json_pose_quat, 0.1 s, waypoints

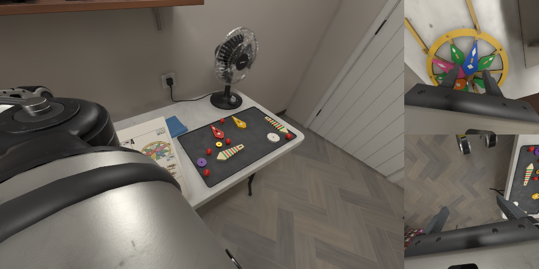R 384 -121 1138, 0 0 -100, 0 100 0, 110. L -24 640 840, 0 0 -100, -75 -66 0, 53. Base. Head 49 46. Camera 93 61 1268, 46 52 -72, 75 -66 0
{"right": {"position": [0.384, -0.121, 1.138], "rotation": [0.000, 0.000, -1.000, 0.000], "gripper": 0.110}, "left": {"position": [-0.024, 0.640, 0.840], "rotation": [0.002, 0.910, -0.415, -0.001], "gripper": 0.053}, "base": [0.000, 0.000, 0.000], "head": [0.849, 0.800]}

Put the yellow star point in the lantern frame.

{"base": [0.002, 0.000, -0.003], "head": [0.848, 0.800]}
